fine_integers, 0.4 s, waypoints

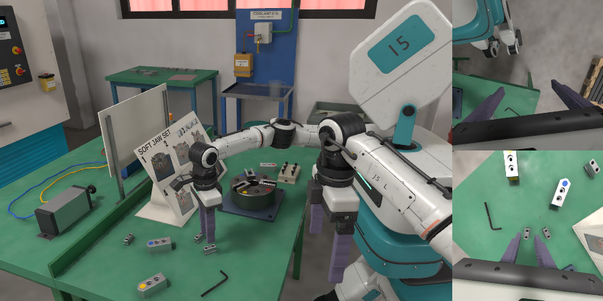R 584 5 69, 0 0 -100, 39 -92 0, 36. L 330 260 228, 0 0 -100, 0 100 0, 128. Base. Camera 528 770 697, 0 -91 -42, -100 2 -2
58394,488,6855,-30750,-6279,-19,3608,32978,26014,22840,-5,-31416,-5,12800,0,0,0

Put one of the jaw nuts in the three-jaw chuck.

58122,555,2752,-30803,-6035,18,3608,32986,26017,22839,-2,-31416,-3,12800,0,0,0
